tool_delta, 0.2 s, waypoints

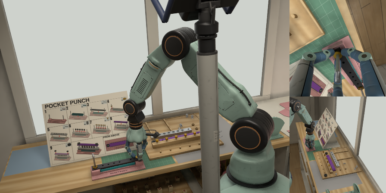R -85 737 1083, -2 100 0, -70 -1 -72, 21, tips 0 -17 146, 15 9 146, -17 10 147. Base. Camera 787, -3 38 92, 100 7 0

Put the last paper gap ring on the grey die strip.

R500500500500500500502t500499500i501500500m499501500 B500500500
